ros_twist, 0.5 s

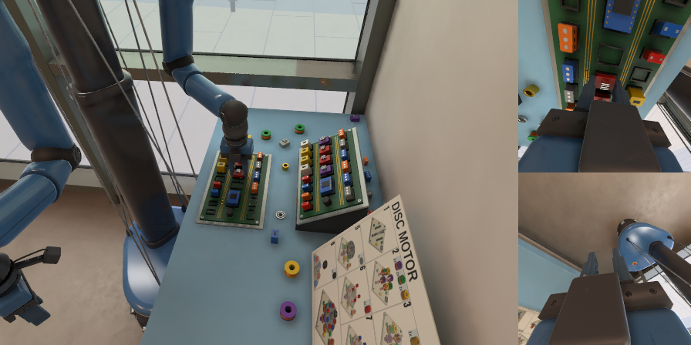R 322 -418 114, 0 0 -100, -100 1 0, 30. L 267 191 34, 1 1 -100, -79 -61 -1, 33. Base. Camera 817 -278 761, -49 50 -72, 72 70 0

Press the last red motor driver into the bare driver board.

right_twist: {linear: {x: 0.000, y: 0.000, z: 0.000}, angular: {x: 0.00, y: 0.00, z: 0.00}}
right_gripper: {position: 0.030}
left_twist: {linear: {x: 0.000, y: 0.000, z: 0.004}, angular: {x: 0.00, y: -0.01, z: -0.02}}
left_gripper: {position: 0.048}
cmd_vel: {linear: {x: 0.000, y: 0.000}, angular: {z: 0.000}}
